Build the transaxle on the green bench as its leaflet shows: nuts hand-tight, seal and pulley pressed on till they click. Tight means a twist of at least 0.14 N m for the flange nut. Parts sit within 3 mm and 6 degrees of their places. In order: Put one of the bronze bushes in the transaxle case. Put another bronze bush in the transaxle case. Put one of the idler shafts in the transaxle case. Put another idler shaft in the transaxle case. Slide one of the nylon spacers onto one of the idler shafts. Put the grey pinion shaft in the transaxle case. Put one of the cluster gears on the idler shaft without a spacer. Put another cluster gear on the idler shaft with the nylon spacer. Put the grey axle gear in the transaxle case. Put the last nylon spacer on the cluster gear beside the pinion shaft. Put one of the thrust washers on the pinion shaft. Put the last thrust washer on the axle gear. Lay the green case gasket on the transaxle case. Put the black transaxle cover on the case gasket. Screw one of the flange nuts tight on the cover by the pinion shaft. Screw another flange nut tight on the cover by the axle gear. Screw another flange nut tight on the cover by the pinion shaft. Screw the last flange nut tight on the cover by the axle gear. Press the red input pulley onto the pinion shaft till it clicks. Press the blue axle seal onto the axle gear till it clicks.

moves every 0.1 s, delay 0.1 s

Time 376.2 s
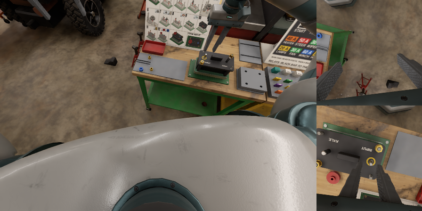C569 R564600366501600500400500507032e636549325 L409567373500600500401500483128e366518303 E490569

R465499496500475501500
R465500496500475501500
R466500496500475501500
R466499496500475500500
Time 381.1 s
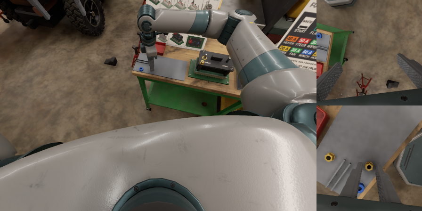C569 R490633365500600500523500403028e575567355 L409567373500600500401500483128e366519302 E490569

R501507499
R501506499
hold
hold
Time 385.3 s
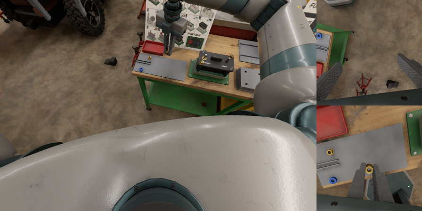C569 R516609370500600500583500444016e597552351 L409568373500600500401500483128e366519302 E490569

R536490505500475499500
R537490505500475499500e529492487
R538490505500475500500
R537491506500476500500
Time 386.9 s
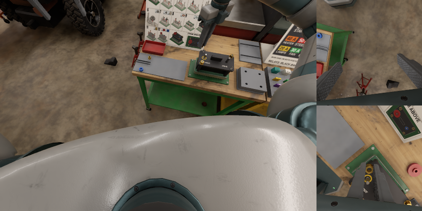C569 R560603377500600500587500550016e630549331 L409567373500600500401500483128e366519302 E490569

R514506500500491500500
R507508499
R504509499e502502498
R502506499
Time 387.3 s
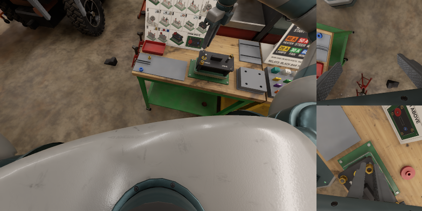C569 R565606377500600499580500559016e633550328 L409567373500600500401500483128e366519302 E490569

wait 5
R499499499
hold
hold
R499500499
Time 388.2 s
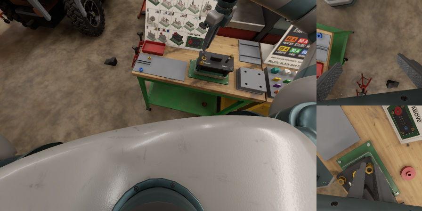C569 R565607377500600500580500559016e634550328 L409568373500600500401500483128e366519302 E490569

R499501498
R499503498
R499503498
R499503499
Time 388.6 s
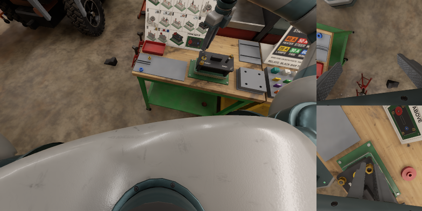C569 R565608377500600500580500559016e634550328 L409568373500600500401500483128e366519302 E490569

R499503499
hold
hold
hold
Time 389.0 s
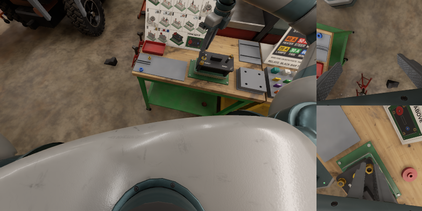C569 R565609377500600500580500559016e634551328 L409568373500600500401500483128e366519302 E490569

hold
R501499499
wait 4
R501499499
hold
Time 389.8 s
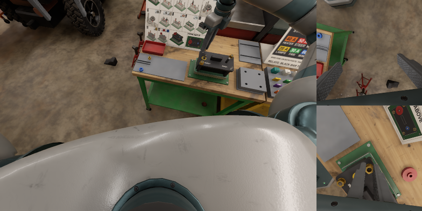C569 R565610377500600500580500559016e634551327 L409568373500600500401500483128e366519302 E490569

R501500499
R500501499
R499502499
R499502499
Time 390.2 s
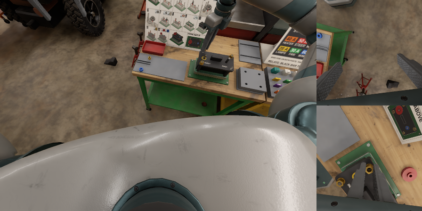C569 R566610377500600500580500559016e634551327 L409568373500600500401500483128e366519302 E490569

R500502499
R500502499
hold
hold
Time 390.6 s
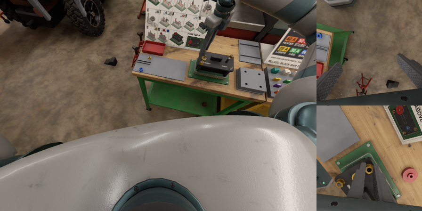C569 R566611377500600499580500559016e634552327 L409568373500600500401500483128e366519302 E490569

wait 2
R500500499
R499501499
R499502499
R499502500
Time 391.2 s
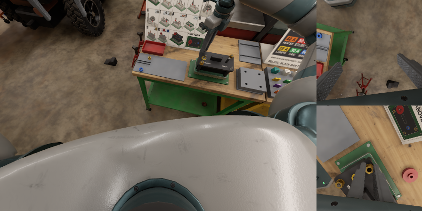C569 R566612377500600499580500559016e634552327 L409568373500600500401500483128e366519302 E490569

R499502499
R500502499
hold
hold
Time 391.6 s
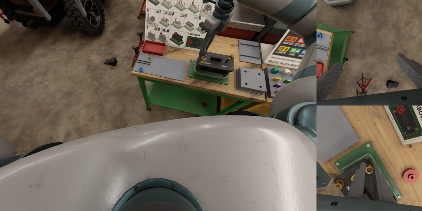C569 R565612378500600500580500559016e634552327 L409568373500600500401500483128e366519302 E490569

R500500499500515500500
R500500499500531500500
R499500499500543500500
R499500499501548500500e498500502
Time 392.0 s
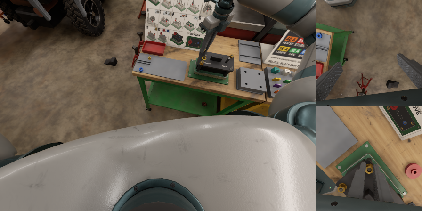C569 R566612378500600499593500537016e634553327 L409568373500600500401500483128e366519303 E490569

R499500499501549500500
R499500499501550500500
R499500499500550500500
R499499498500550500500
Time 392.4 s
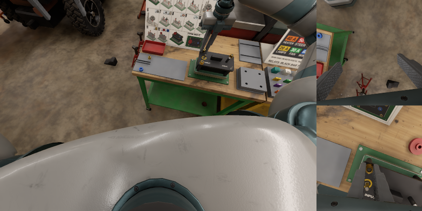C569 R565612378500600500600500490016e634552327 L409567373500600500401500483128e366519303 E490569

R499500498500550500500
R499500499500550500500e499499501
R499500499500550500500
R499500499500550500500
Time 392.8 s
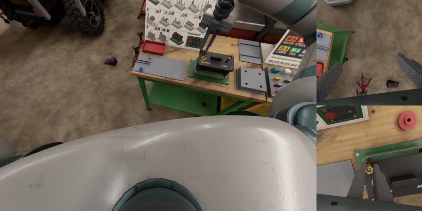C569 R565612378500600500575500434016e634552327 L409567373500600500401500483128e366519303 E490569

R499500499500550500500
R499500499500550500500
R499500499500550500500
R499500499500550500500
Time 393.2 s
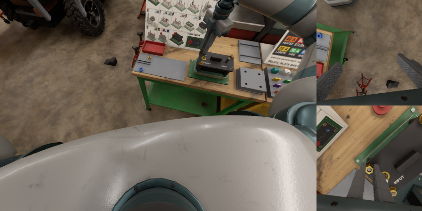C569 R565613378500600500535500406016e634553327 L409568373500600500401500483128e366519303 E490569

R499500499500550500500
R499500499500550500500e497499503
R499500500500550500500
R499500500500550500500
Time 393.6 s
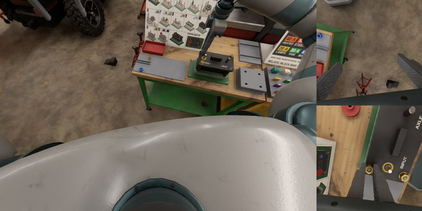C569 R566612378500600500479500402016e634553327 L409567374500600500401500483128e366519303 E490569

R499500500500550500500
R499500500500550500500
R499499500500550500500
R499499500500550500500
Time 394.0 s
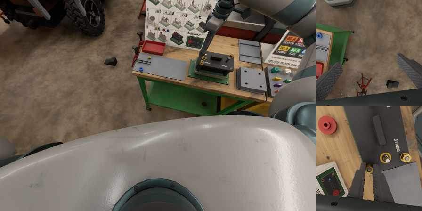C569 R566612378500600500431500428016e634553327 L409567374500600500401500483128e366519303 E490569

R499499500500550500500e497500503
R499499500500550500500
R499499500500550500500
R499499500500550500500
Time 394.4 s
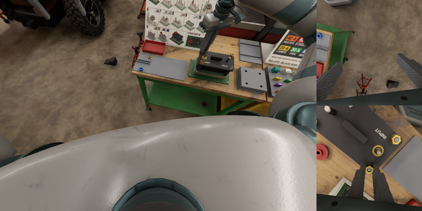C569 R565612378500600500403500476016e634553327 L409566374500600500401500483128e366518303 E490569

R499499500500550500500
R499499500500550500500
R499499500500550500500e498499502
R499499500500550500500
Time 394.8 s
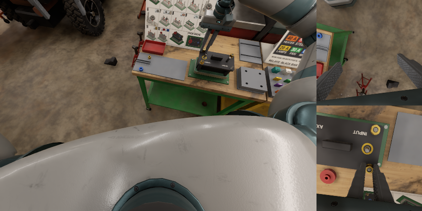C569 R565611378500600500405500531016e634553327 L409566374500600500401500483128e366518303 E490569

R499499500500550500500
R499499500500550500500
R500499500500550500500
R500499500500549500500
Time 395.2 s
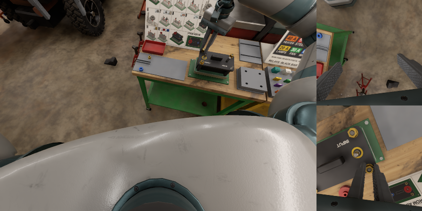C569 R565612378500600500436500577016e634553327 L409567374500600500401500483128e366518303 E490569

R500499499500550500500
R500499499500550500500e499500501
R500499499500550500500
R500499499500547500500
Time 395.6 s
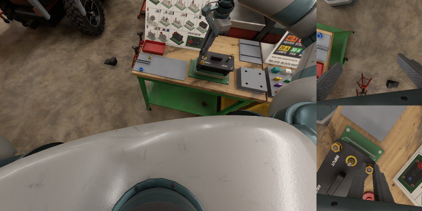C569 R566612377500600500486500599016e634554327 L409567373500600500401500483128e366518303 E490569

R500499499500534500500
hold
hold
hold
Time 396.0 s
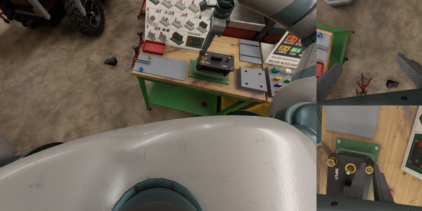C569 R566612377500600500522500597016e634554327 L409567373500600500401500483128e366518302 E490569

hold
hold
R500499499500500500515
R500499499500500500511
hold
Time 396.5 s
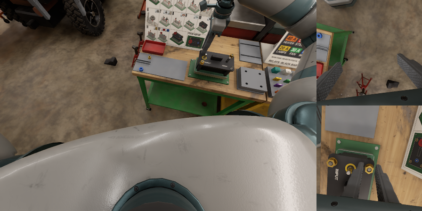C569 R566612377500600500523500597031e634554327 L409567373500600500401500483128e366518302 E490569

R499498499
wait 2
R500499499500488500500
R500499499500467500500
R500499499500446500500
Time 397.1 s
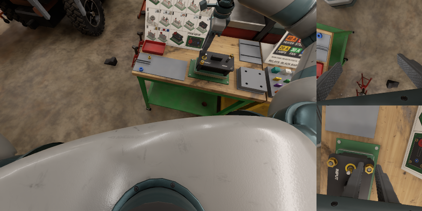C569 R565612377500600500521500598027e634554327 L409567373500600500401500483128e366518302 E490569

R500499499500434500500e499498501
R500499499500430500500
R500498499500429500500
R499499498500429500500
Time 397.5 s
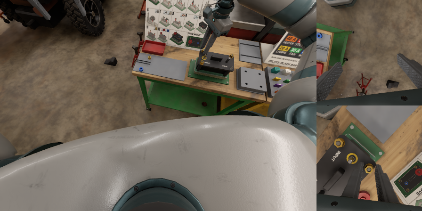C569 R566612378500600500457500590027e634554327 L409567373500600500401500483128e366519302 E490569

R499499498500429500500
R499499499500428500500e499497502
R500499499500428500500
R500499499500428500500
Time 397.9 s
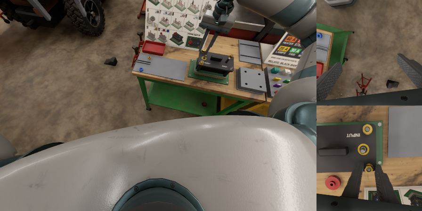C569 R565612378500600500405500532027e633554327 L409568373500600500401500483128e366519302 E490569

R501498499500429500500
R500499498500429500500
R500499498500429500500e499498501
R500499499500428500500
